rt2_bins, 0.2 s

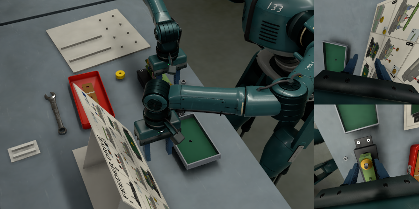R 403 -61 103, -1 0 -100, 100 -9 -1, 46. L 578 222 158, 0 -1 -100, 100 -8 0, 50. Base. Camera 933 973 1128, -31 -65 -69, -90 44 -2

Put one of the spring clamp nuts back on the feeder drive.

0 128 128 132 128 128 128 149 128 128 128 128 128 128 140 128 128 128
